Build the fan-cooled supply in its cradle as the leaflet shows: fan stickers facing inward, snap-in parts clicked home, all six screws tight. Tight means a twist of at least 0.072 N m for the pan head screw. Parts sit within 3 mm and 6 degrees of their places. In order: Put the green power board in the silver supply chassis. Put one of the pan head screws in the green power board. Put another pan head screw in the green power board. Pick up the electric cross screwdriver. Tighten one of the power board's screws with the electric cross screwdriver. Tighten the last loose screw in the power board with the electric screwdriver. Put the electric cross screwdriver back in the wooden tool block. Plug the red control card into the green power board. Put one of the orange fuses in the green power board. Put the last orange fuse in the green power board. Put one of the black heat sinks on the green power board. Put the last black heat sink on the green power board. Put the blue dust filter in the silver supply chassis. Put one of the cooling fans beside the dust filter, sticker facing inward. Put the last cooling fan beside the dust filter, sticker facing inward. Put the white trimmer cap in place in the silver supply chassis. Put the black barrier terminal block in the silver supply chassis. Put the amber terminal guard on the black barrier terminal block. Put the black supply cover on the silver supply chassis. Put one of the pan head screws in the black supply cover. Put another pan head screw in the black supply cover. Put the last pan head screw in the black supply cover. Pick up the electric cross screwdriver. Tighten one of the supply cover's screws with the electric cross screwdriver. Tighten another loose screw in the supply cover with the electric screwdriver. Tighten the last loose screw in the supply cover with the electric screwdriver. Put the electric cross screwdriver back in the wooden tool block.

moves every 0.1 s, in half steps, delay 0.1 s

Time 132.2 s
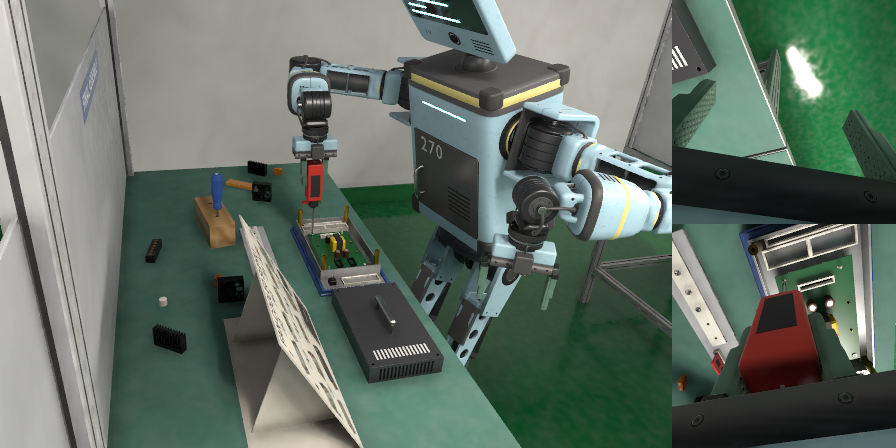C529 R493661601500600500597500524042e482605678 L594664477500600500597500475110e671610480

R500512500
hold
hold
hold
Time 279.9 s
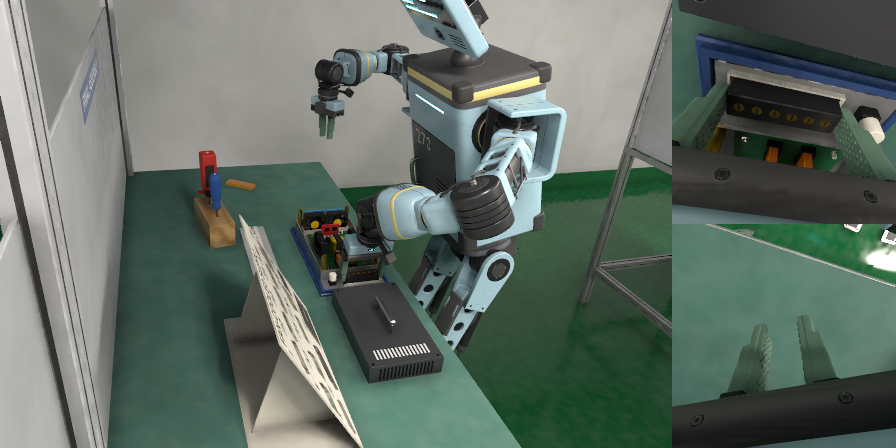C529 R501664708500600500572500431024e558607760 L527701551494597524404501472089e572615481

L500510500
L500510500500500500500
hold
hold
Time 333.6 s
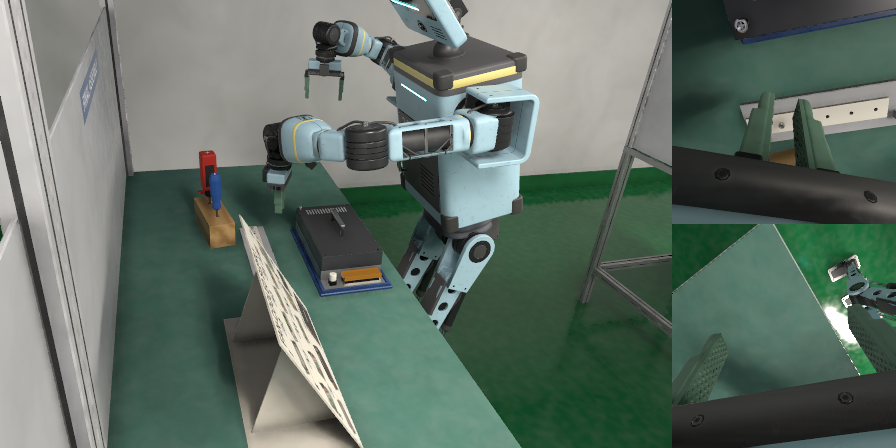C529 R497639737500600500600500494104e553606785 L470685605500600500490500401018e523614551

L446536470499460502500e492522527
L441546466500456500500e491532537
L450544471500462500500e491532537
L466538482499474502500e495526532
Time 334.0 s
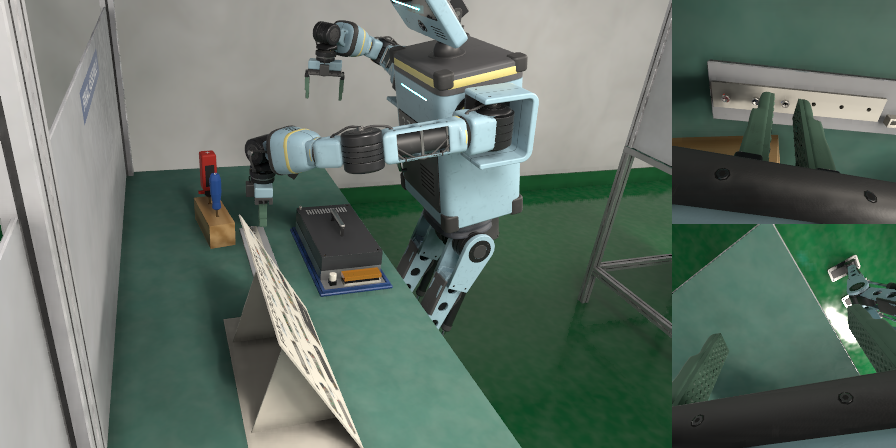C529 R497639737500600500600500494104e553606785 L457694598500600500522500402018e521620559

L484524491499488502500e497516518
L494506498
hold
hold
L498514499
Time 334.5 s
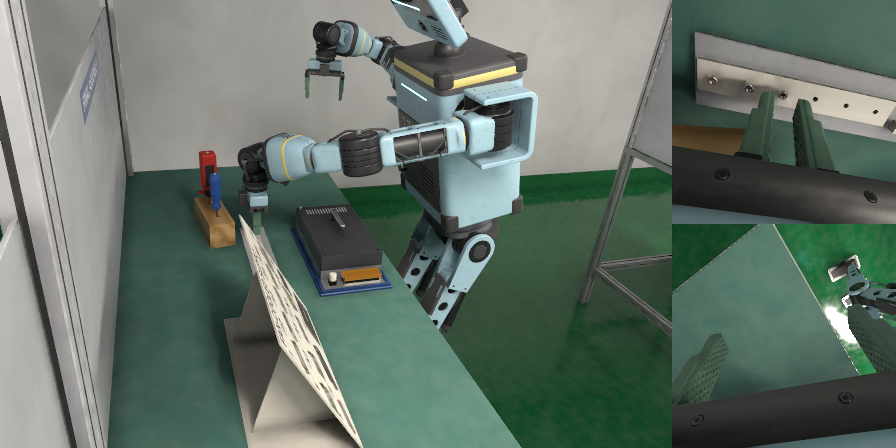C529 R497639737500600500600500494104e554606785 L455697597500600500527500404018e520622561

L498526499500498500500
L499530502
L499524502
L500514500
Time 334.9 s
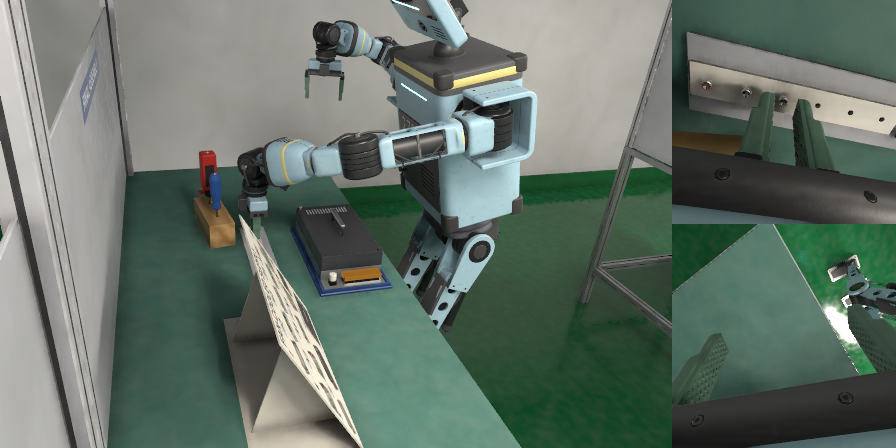C529 R497639737500600500600500494104e554606785 L455702597500600500528500404018e521625563

hold
hold
hold
L500502500500500500482
hold
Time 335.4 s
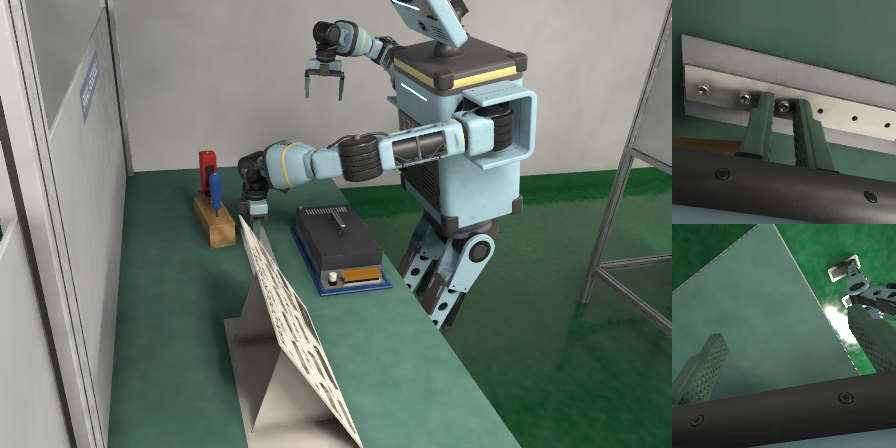C529 R497639737500600500600500494104e554606785 L455703597500600500528500404018e521626563

hold
hold
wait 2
L502488501
L502474499
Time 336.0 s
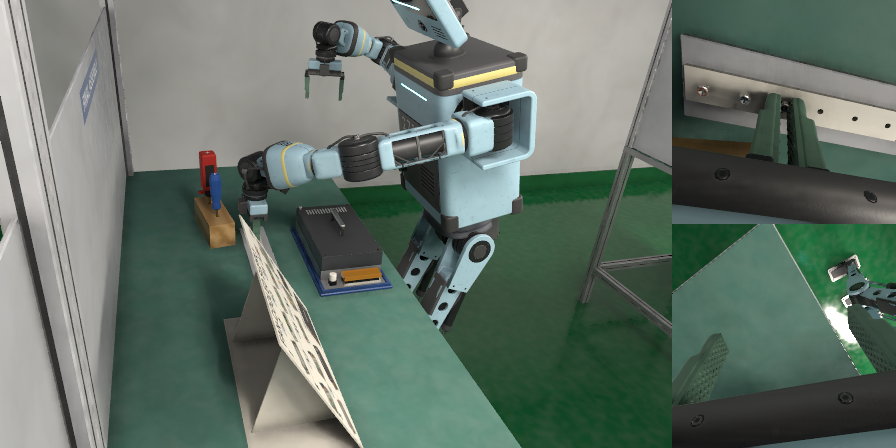C529 R497639737500600500600500494104e554606785 L455703597500600500528500404008e521625563

L515462486
L532456470
L553458447e528462406
L569464435e539462395
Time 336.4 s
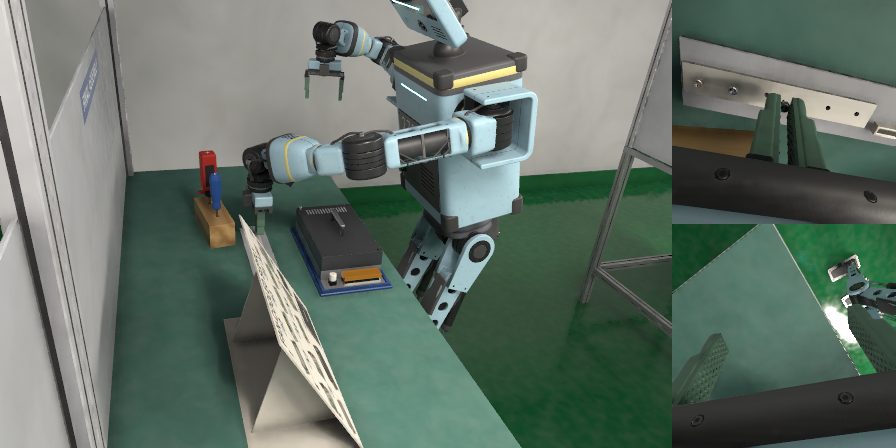C529 R497639737500600500600500494104e554606785 L461694590499600500528500404008e524619549

L575470428e549468396
L577472429e557474404
L578470427e564474410
L576470426e568474418
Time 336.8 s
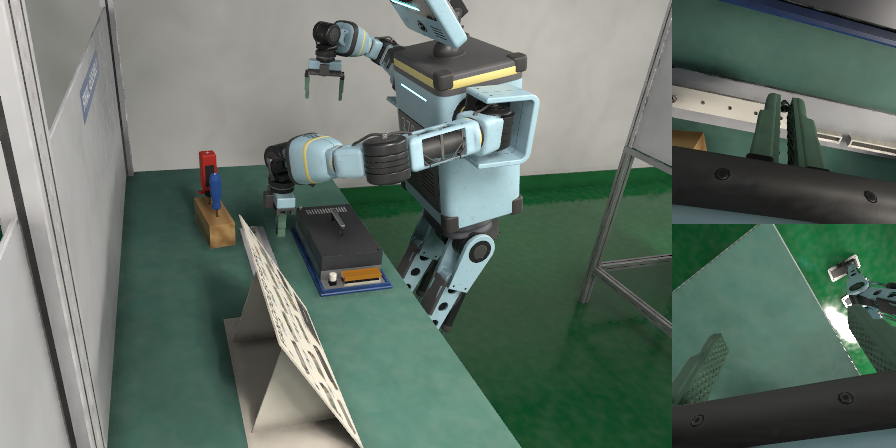C529 R497638737500600500600500494104e554606785 L476688577499600500528500404008e532614533

L575472428e572478425
L575470428e577478429
L578472427e582482434
L575480430e583488443
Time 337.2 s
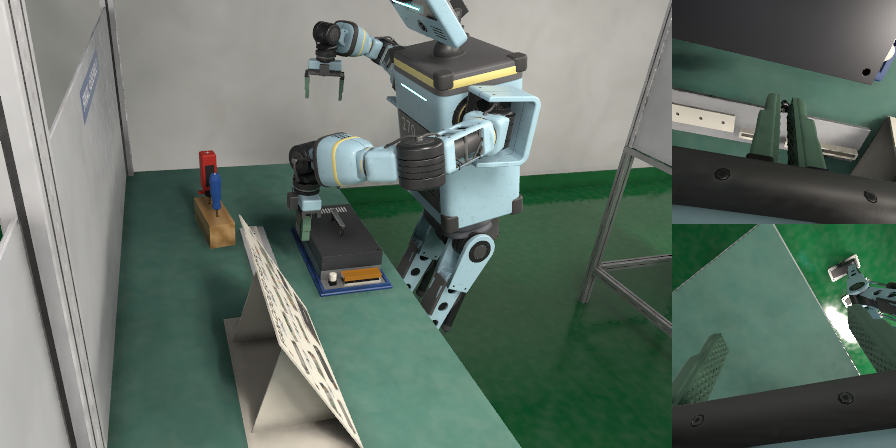C529 R497639737500600500600500494104e554606785 L492682562499600500528500404008e548609516

L558496444e566496459
L538516463e542504477
L520520483
L504504495
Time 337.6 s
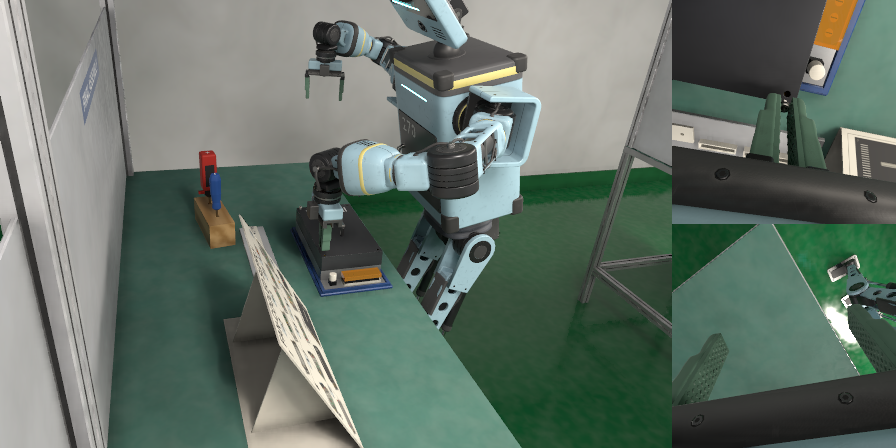C529 R497638737500600500600500494104e554606785 L503682551500600500528500404008e563608507

hold
hold
L498508499
L498516499
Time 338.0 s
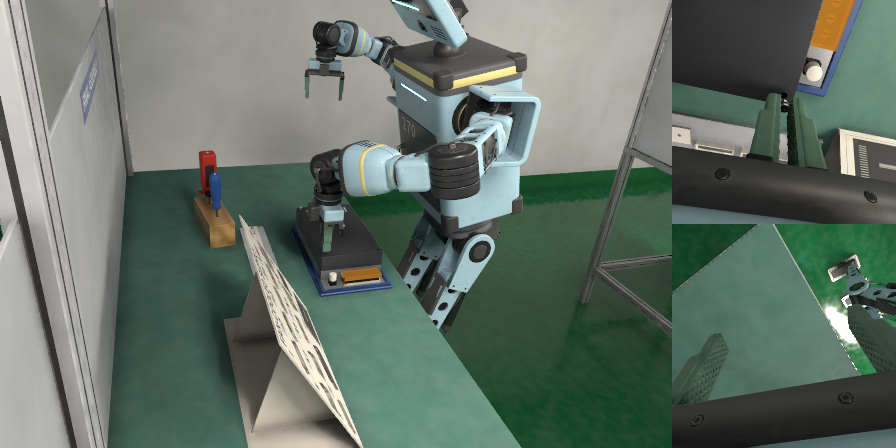C529 R497639737500600500600500494104e554606785 L503682551500600500528500404008e563608507

L500514500
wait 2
L500500500
hold
L500502500
L500504500
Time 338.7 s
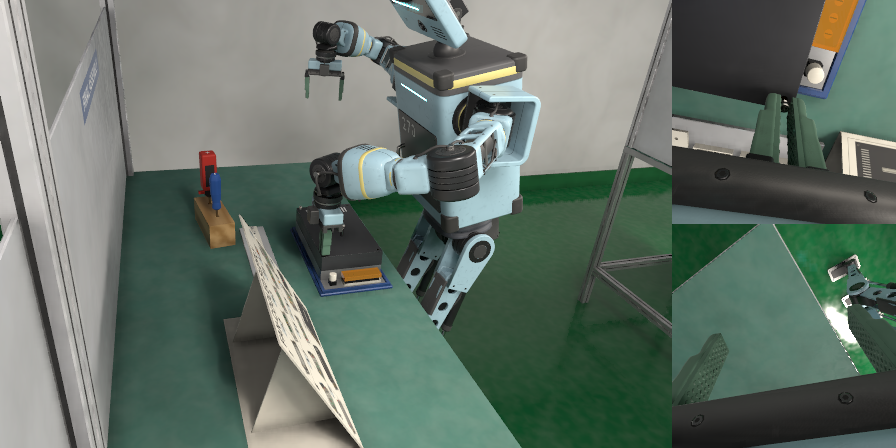C529 R497639737500600500600500494104e553606785 L503685551500600500528500404008e562609507

L500506500
L500506500
L500506500
L501506498
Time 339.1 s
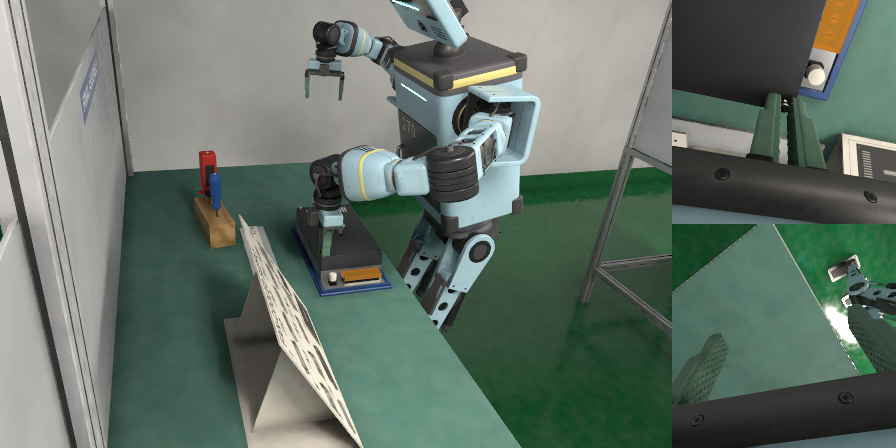C529 R497639737500600500600500494104e554606785 L503686551500600500528500404008e562610507

hold
L501504498
hold
hold
L501500498
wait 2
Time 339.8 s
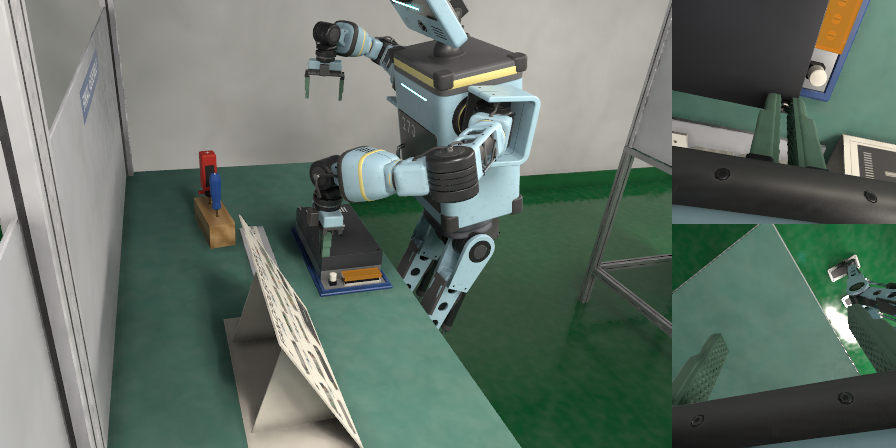C529 R497639737500600500600500494104e553606785 L503686552500600500528500404008e562610507

hold
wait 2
L501500498500500500514
L501500498500500500508
hold
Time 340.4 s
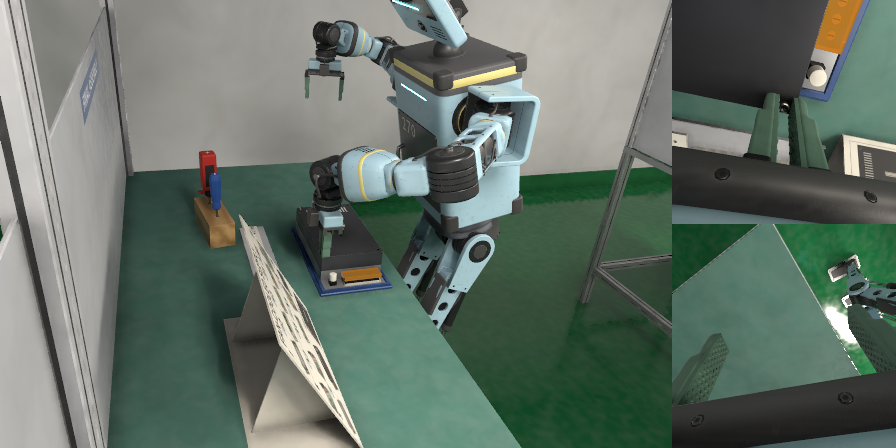C529 R497639737500600500600500494104e553606785 L503686551500600500528500404016e562610507

hold
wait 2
L500494500
L498484501500500500505
L485472514499500502500
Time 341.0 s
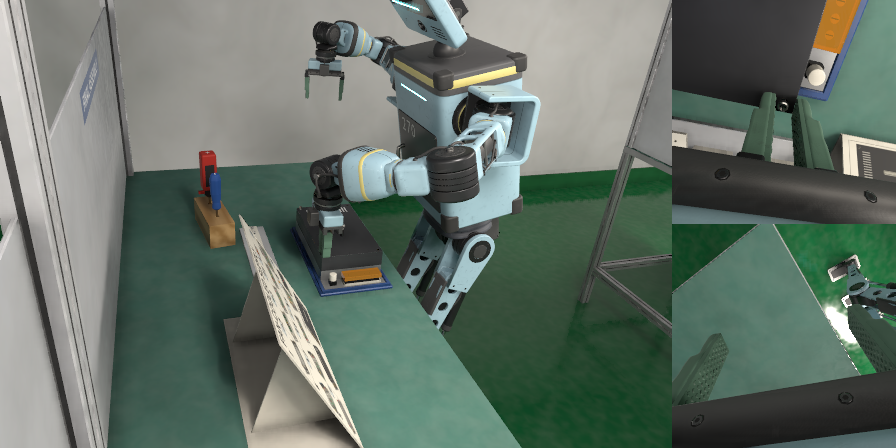C529 R497639737500600500600500494104e554606785 L503685551500600500528500404016e562609507

L472468531499500504500
L452480549498500508497
L438498563497500510500
L431514572497500510500e426506553
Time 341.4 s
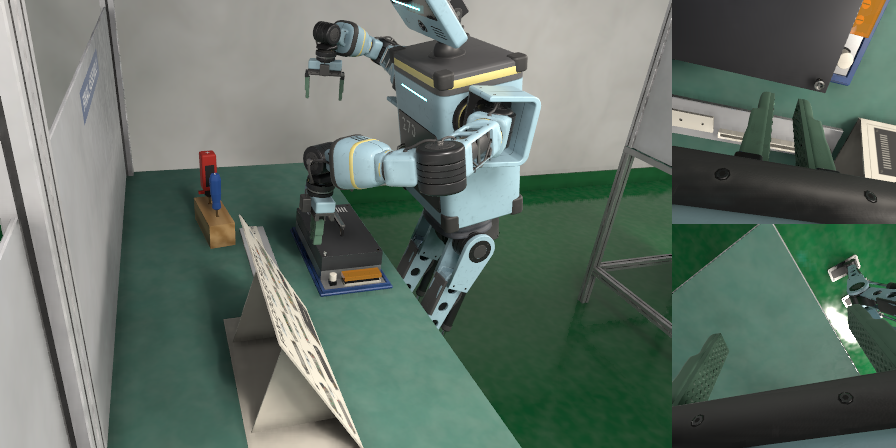C529 R497639737500600500600500494104e553606785 L493681561495600499528500404018e553608512

L431522572497500510500e427508558
L432524570497500510500
L434528570497500510500
L431526572497500512500
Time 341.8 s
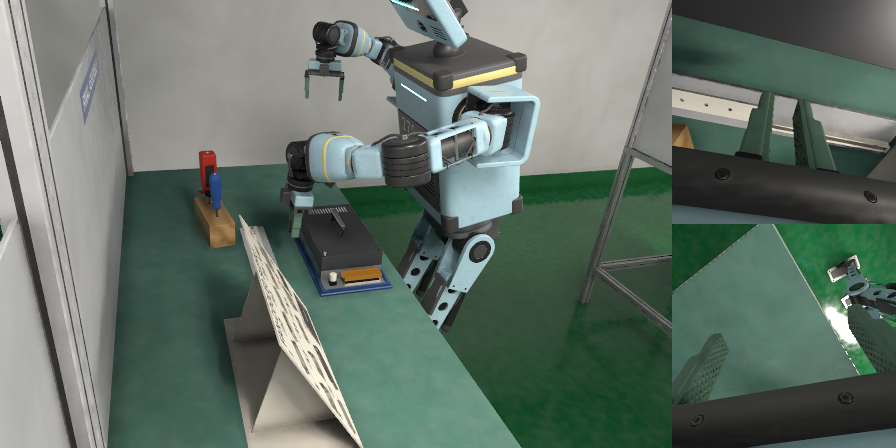C529 R497639737500600500600500494104e553606785 L479686576489599496528500404018e538611526

L431528572497500512500
L434526570499500510500e451518575
L434528568499500510500
L433528566497502512500
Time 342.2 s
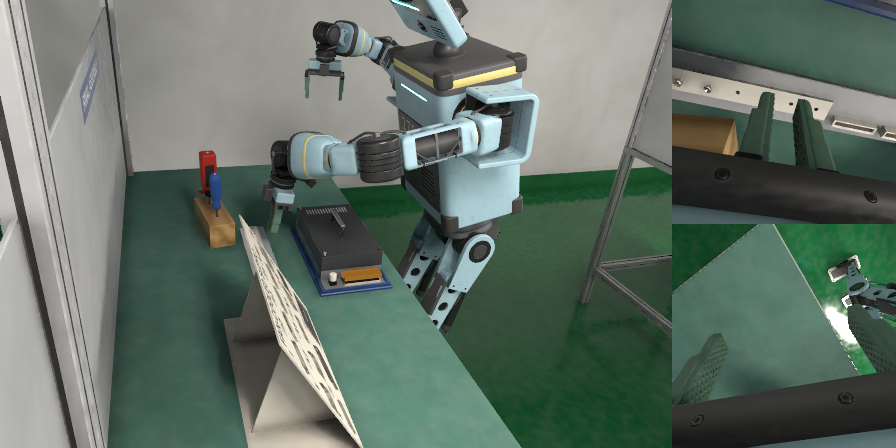C529 R497638737500600500600500494104e554606785 L464692591482598495528500404018e527616542

L437528565497502510500
L446520555498500508500
L459516540498500508500
L477508520
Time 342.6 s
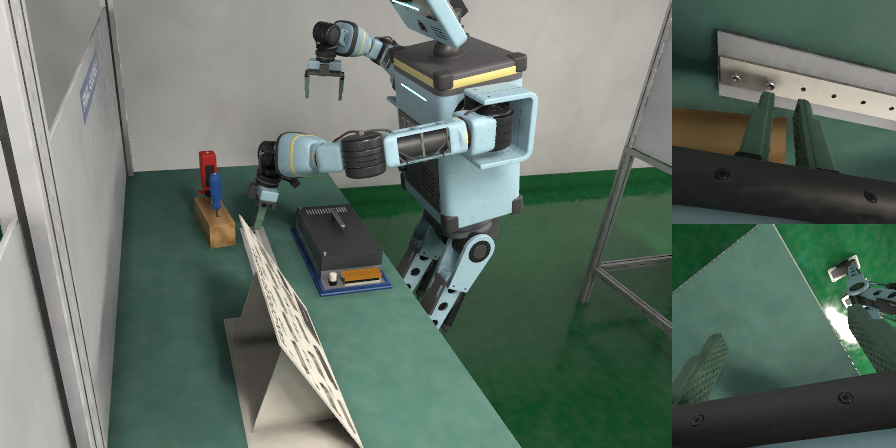C529 R497639737500600500600500494104e553606785 L452696603476597493528500404018e521621558

L494504507
hold
hold
hold
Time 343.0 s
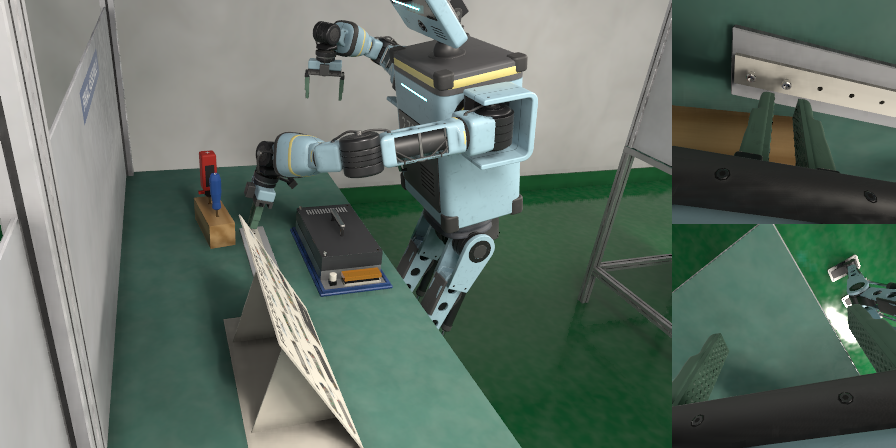C529 R497639737500600500600500494104e553606785 L452697604475597493528500404018e521622559

hold
L501512498
L501524498
L500530500e500510508
L499524502
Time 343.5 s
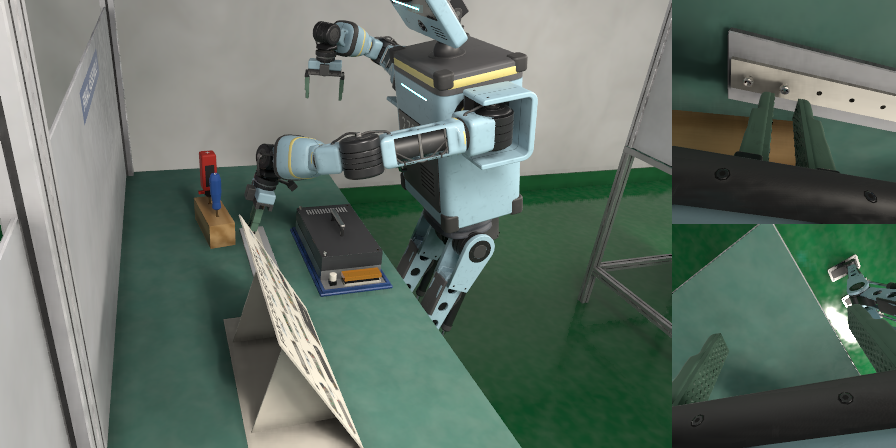C529 R497639737500600500600500494104e553606785 L452700604475597492528500404018e521624560

L499514502
hold
hold
hold
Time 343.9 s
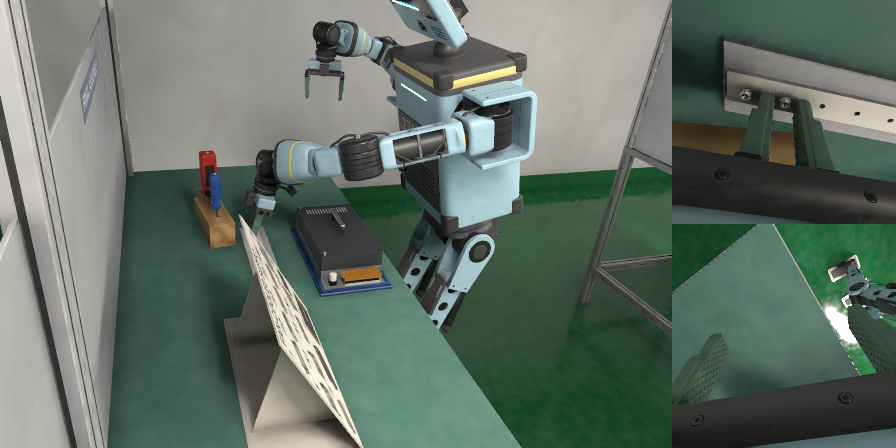C529 R497639737500600500600500494104e554606785 L452703604475597493528500404018e521624561

L500500500500500500482
hold
hold
hold
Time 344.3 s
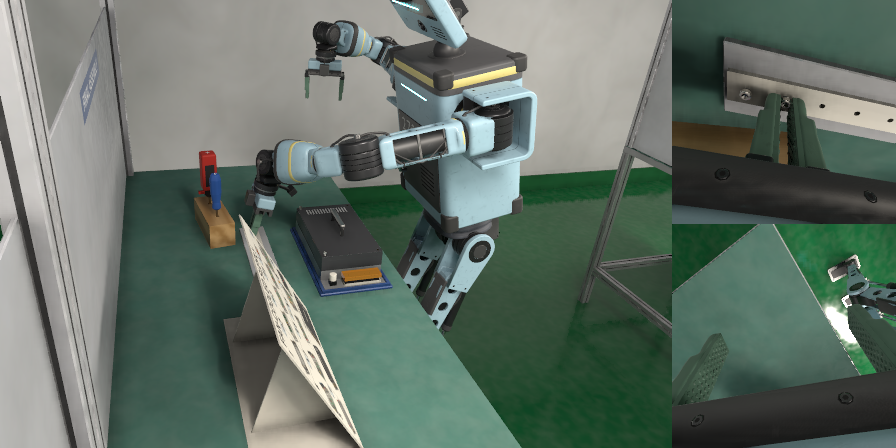C529 R497639737500600500600500494104e554606785 L452703604475597493528500404008e521624561

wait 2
L500488500
L502474501
L508454500
L520440504
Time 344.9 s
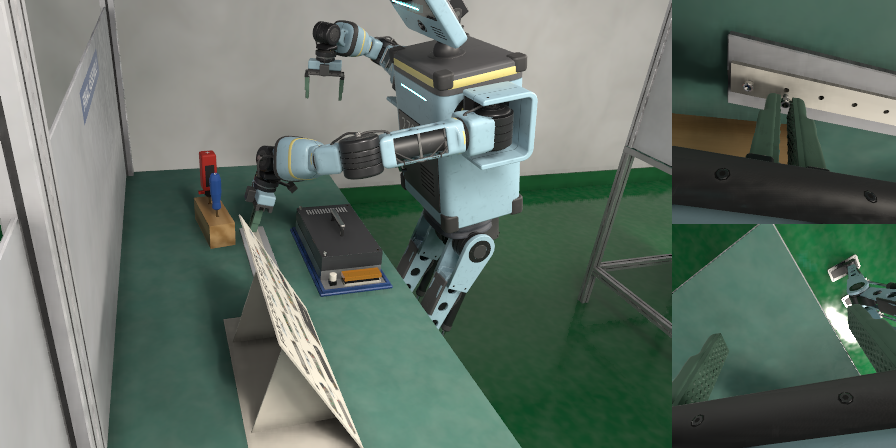C529 R497639737500600500600500494104e554606785 L452698604475597493528500404008e521622559

L540430512
L565434521e507452462
L583448524e511456464
L593460525e511466468
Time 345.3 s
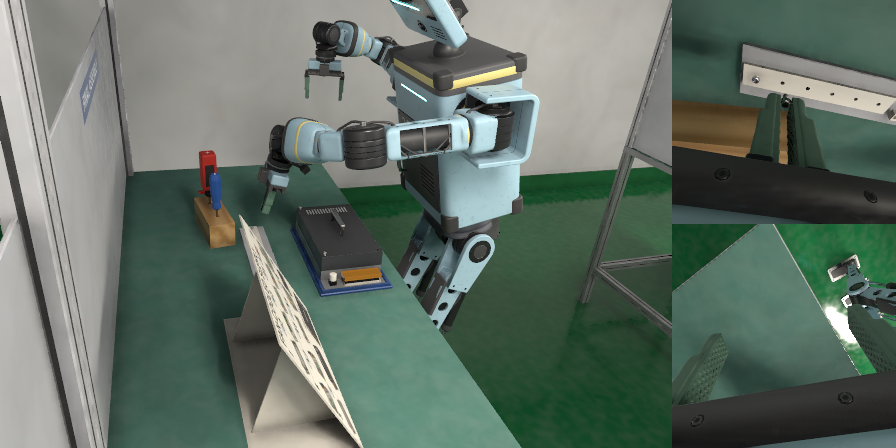C529 R497639737500600500600500494104e554606785 L465684608474596493528500404008e522612551

L598472529e510476474
L600480529e508484481
L600482529e505486489
L599482531e501486496
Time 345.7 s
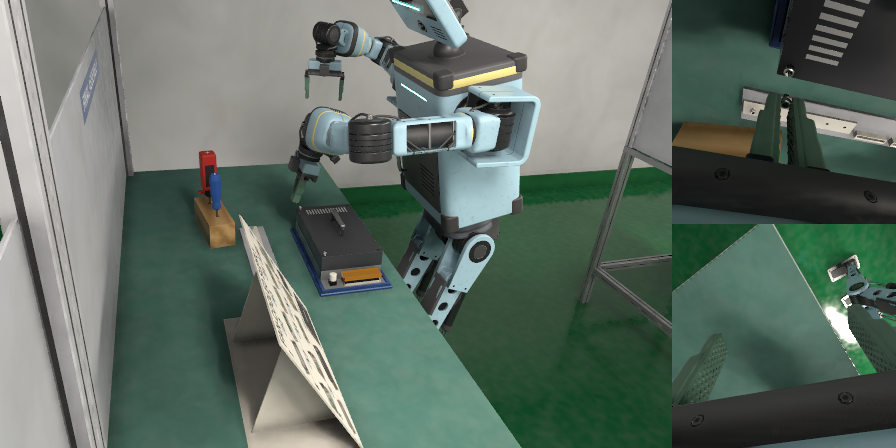C529 R497638737500600500600500494104e554606785 L486678614474596493528500404008e524608547

L602488530501500498500e497492503
L600490529e495496509
L597498531e492502519
L592512529e490512526
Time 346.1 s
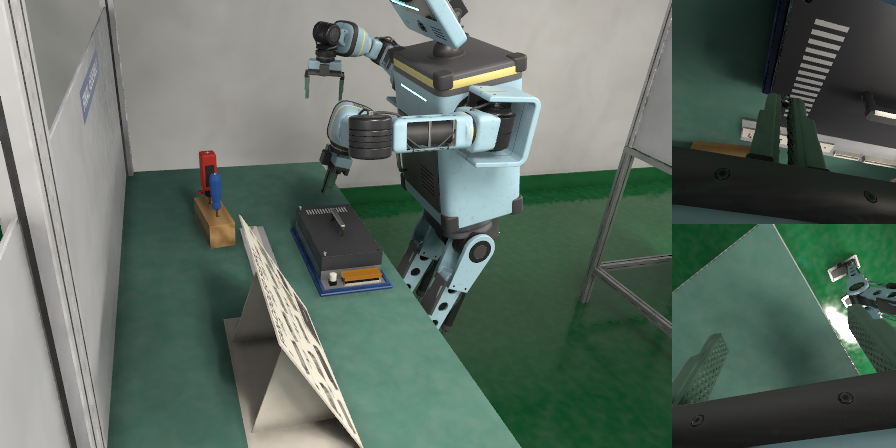C529 R497638737500600500600500494104e553606785 L505676619475596493528500404008e524606547

L569530520e491524524
L542538512500500500500e492526519
L519528506
hold
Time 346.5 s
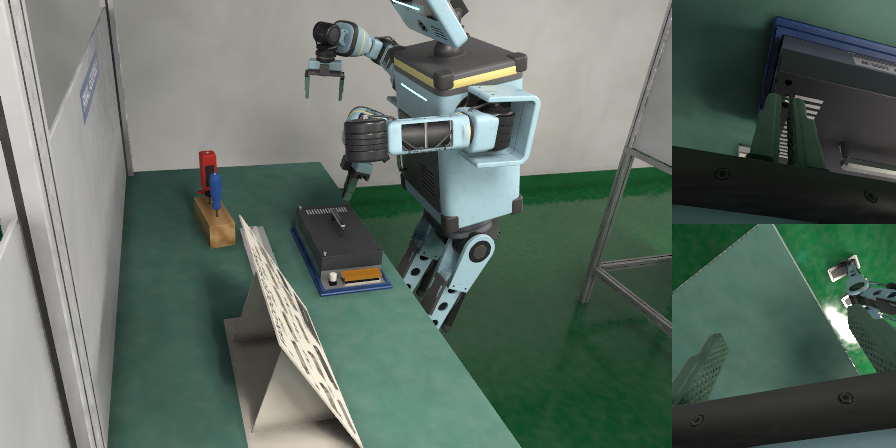C529 R497639737500600500600500494104e553606785 L518682623475597493528500404008e522611553

hold
hold
L501506498
L501510498
L501506498
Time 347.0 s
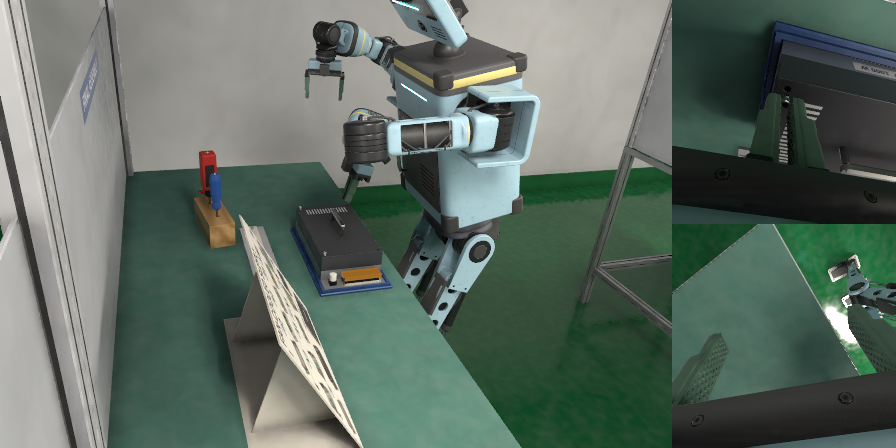C529 R497639737500600500600500494104e554606785 L518683623475597493528500404008e522611553

hold
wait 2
L500502500
L500504500
L499506502
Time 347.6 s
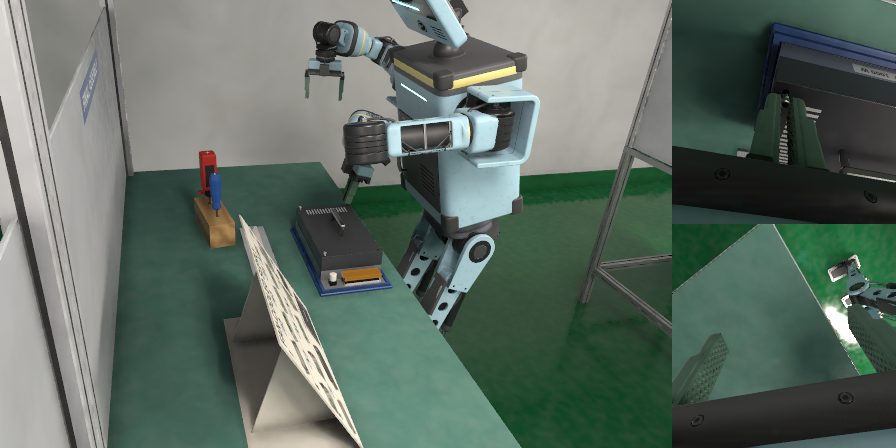C529 R497639737500600500600500494104e554606785 L518684623475597493528500404008e522612553

L499506502
L500506500
L500506500
L500506500
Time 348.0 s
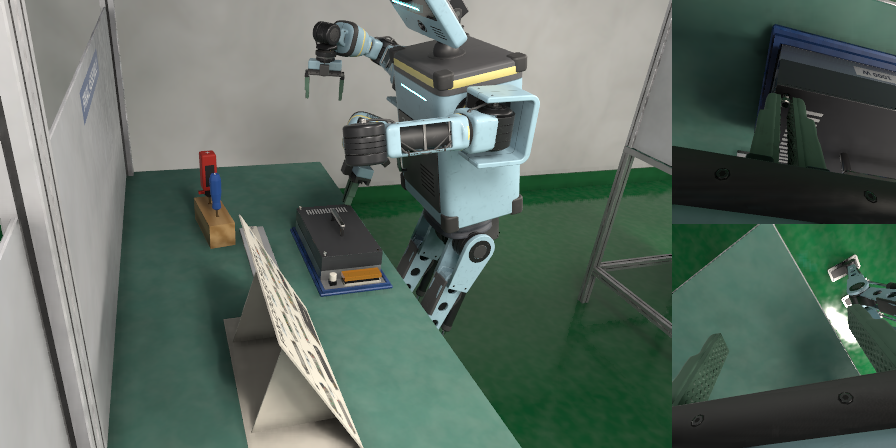C529 R497639737500600500600500494104e554606785 L518685623475597493528500404008e522613553

hold
L500500500
L500500500
hold
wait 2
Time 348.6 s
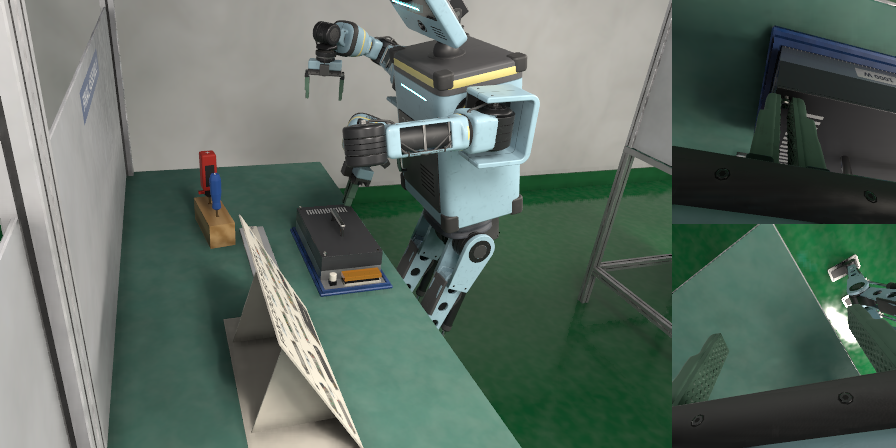C529 R497639737500600500600500494104e554606785 L518686623475597493528500404008e522613553

hold
hold
L500500500500500500515
L500500500500500500508
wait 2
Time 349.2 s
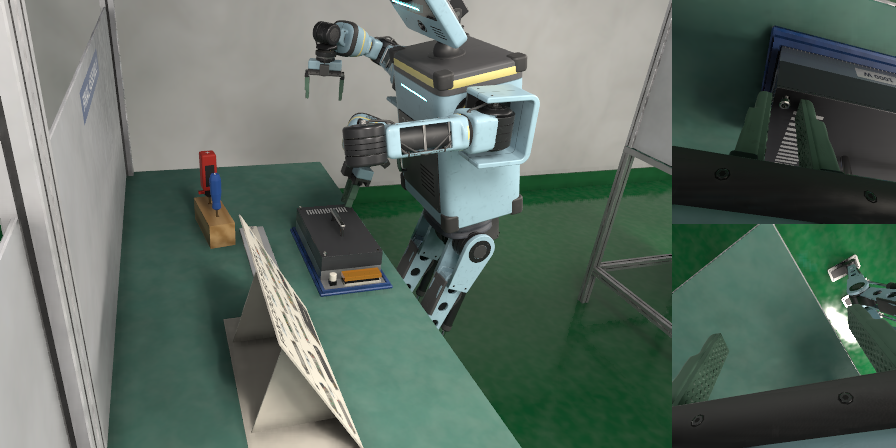C529 R497639737500600500600500494104e553606785 L518686623475597493528500404016e522613553

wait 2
L500494500
L498484499
L482468497500500500505
L460460493
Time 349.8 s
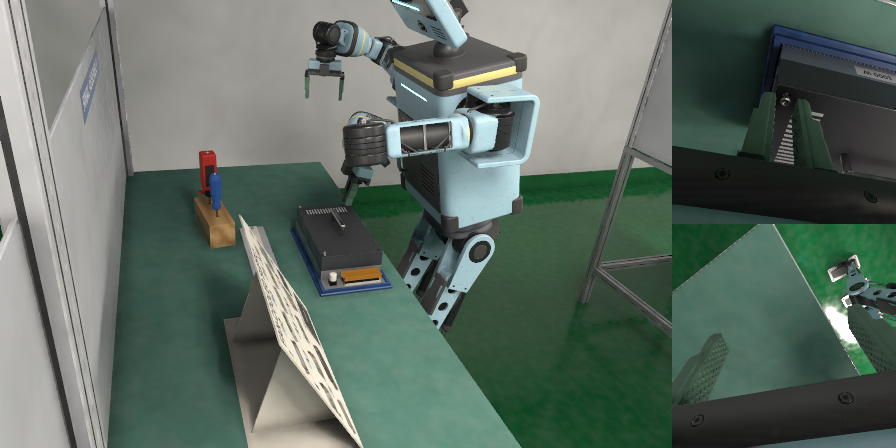C529 R497639737500600500600500494104e553606785 L517683623475597493527500404016e522611552

L431466488
L411482484500500500497
L399494481e503490490
L397502482e500494500
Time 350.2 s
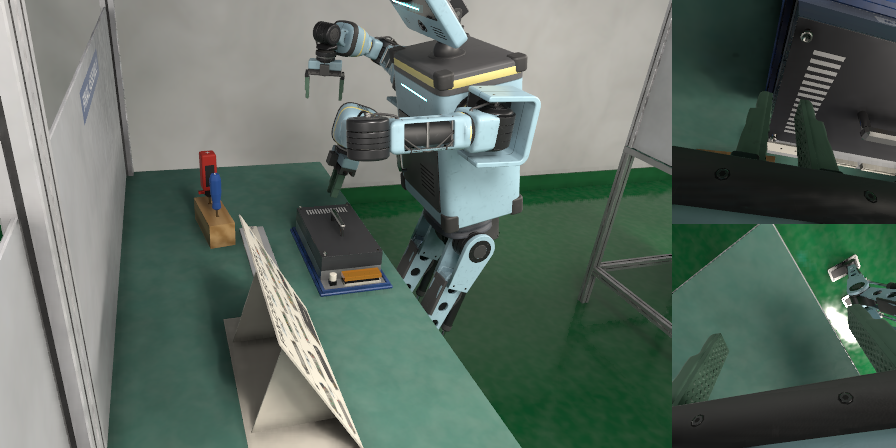C529 R497639737500600500600500494104e553606785 L502677620475597493528500404018e523608549

L399506483e498502506
L399508483e496508513
L401514483e492514519
L400516485e490516526
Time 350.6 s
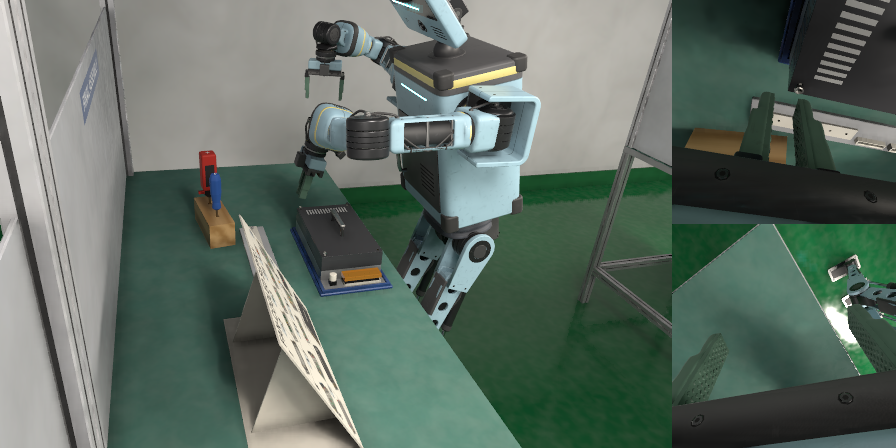C529 R497639737500600500600500494104e554606785 L479679616475597493528500404018e522609552

L400522485e488520534
L403528484e488526542
L415548485500500500500e488536547
L426560489
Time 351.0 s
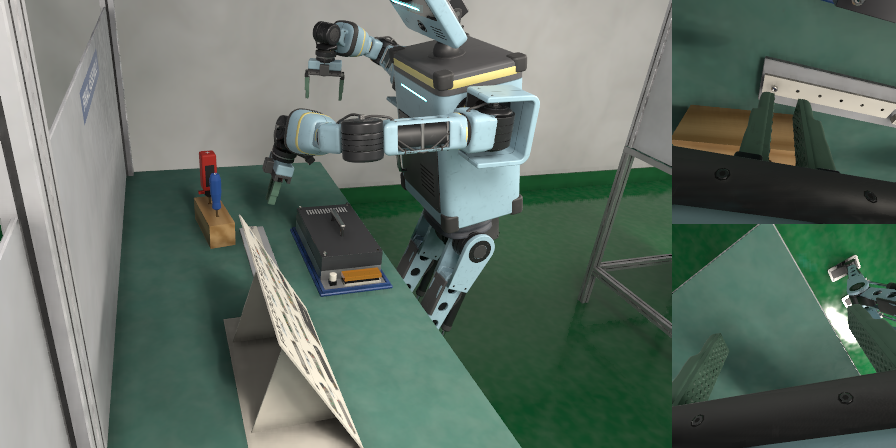C529 R497639737500600500600500494104e553606785 L461683613475597493528500404018e520613558

L454564495
L478554498
L494534500
hold
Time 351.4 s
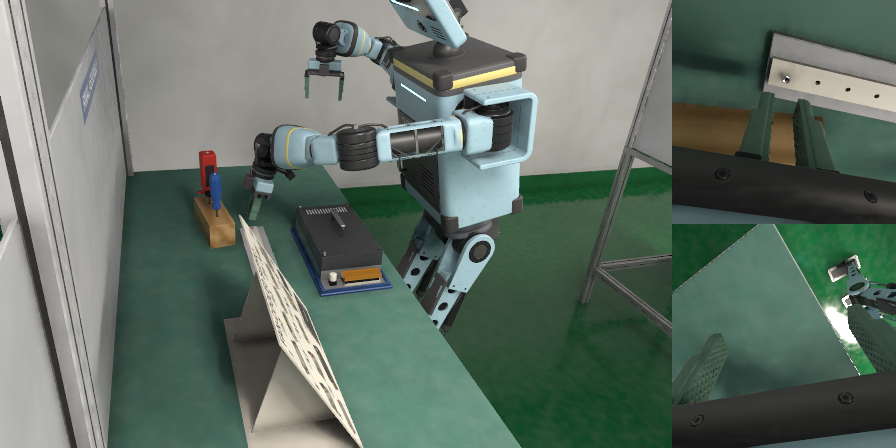C529 R497639737500600500600500494104e553606785 L449696611476597493528500404018e519622567

hold
hold
L500514500
L500526500
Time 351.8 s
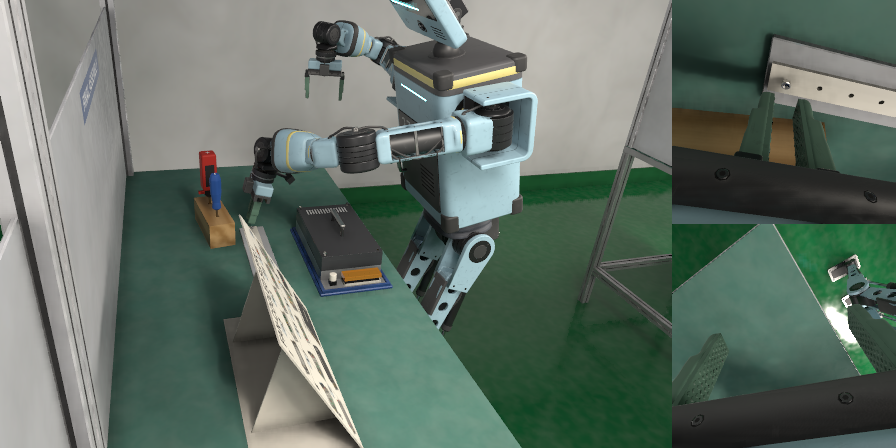C529 R497639737500600500600500494104e554606785 L449697612475597493528500404018e519623567

L501530502
L501524502
L500514500
hold
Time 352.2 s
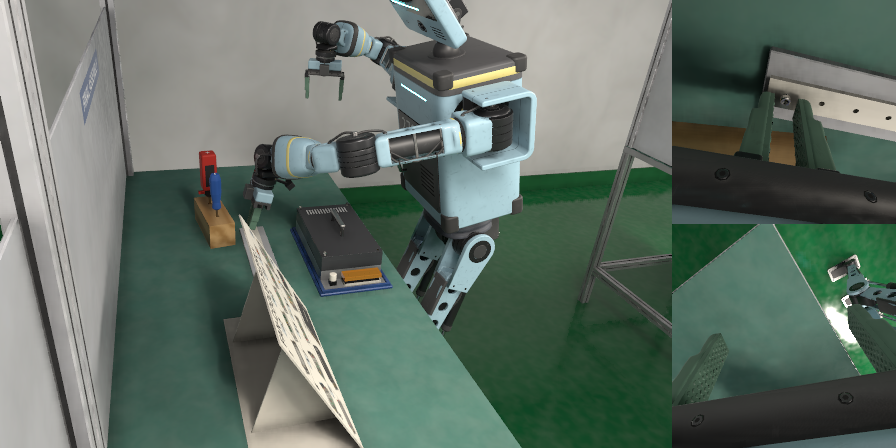C529 R497639737500600500600500494104e553606785 L449703612475597493528500404018e520626568

hold
hold
L500500500500500500482
hold
L500500500
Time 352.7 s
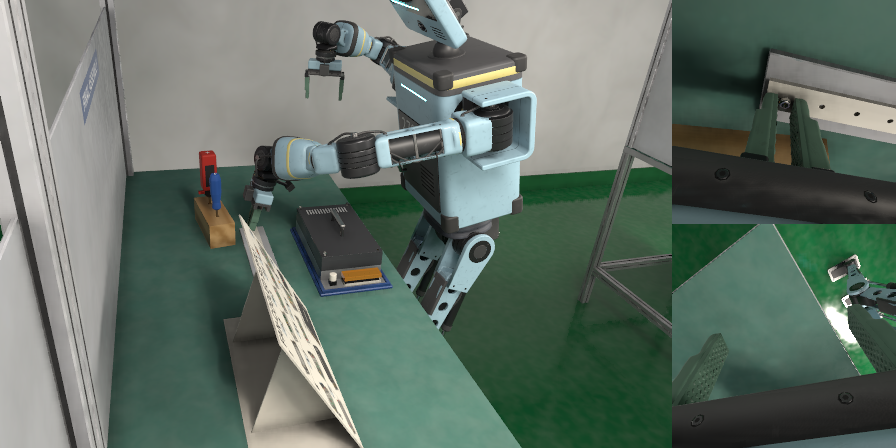C529 R497639737500600500600500494104e553606785 L449703612475597493528500404009e520626569

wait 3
L500490500
L502476499
L517460492500504500500e501468469
L534450485500508500500
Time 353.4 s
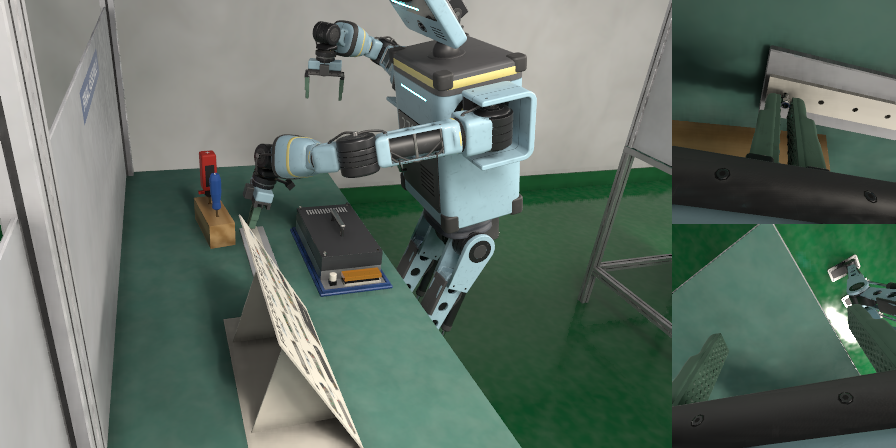C529 R497639737500600500600500494104e554606785 L450699612475597493527500404008e520623565

L551442475500512500500
L565442469501516498500
L570440466501518498500
L570444468501518498500e528456425
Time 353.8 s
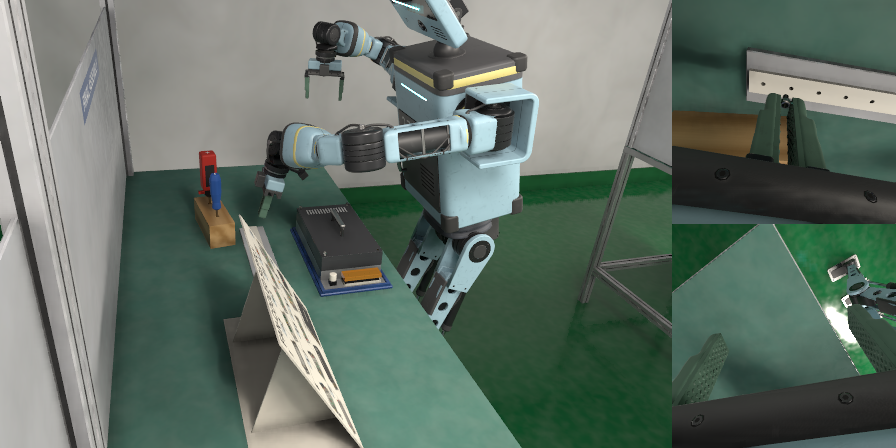C529 R497639737500600500600500494104e554606785 L462687606474596496517500402008e524614548

L560456474499516498500
L546468478499512498500
L526482489
L509494496
